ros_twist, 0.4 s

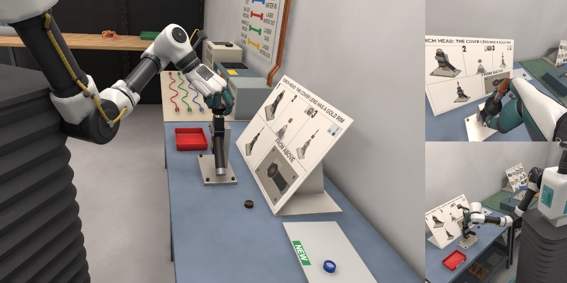R 474 -352 207, 36 -9 -93, -25 -97 -1, 43, tips 16 17 124, 24 75 126, 7 76 125, -10 42 56, -22 41 51. Base. Camera -329 -638 507, 84 31 -43, 37 -93 6

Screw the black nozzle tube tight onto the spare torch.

twist: {linear: {x: -0.003, y: -0.009, z: 0.000}, angular: {x: 0.00, y: -0.01, z: 1.90}}
gripper: {position: 0.043}
thumb: {thumb_x: 0.001, thumb_y: 0.003, thumb_z: 0.000}
index: {index_x: 0.000, index_y: 0.005, index_z: 0.000}
middle: {middle_x: 0.000, middle_y: -0.003, middle_z: 0.000}
ring: {ring_x: 0.000, ring_y: -0.003, ring_z: 0.011}
little: {little_x: -0.002, little_y: 0.000, little_z: 0.003}
cmd_vel: {linear: {x: 0.000, y: 0.000}, angular: {z: 0.000}}
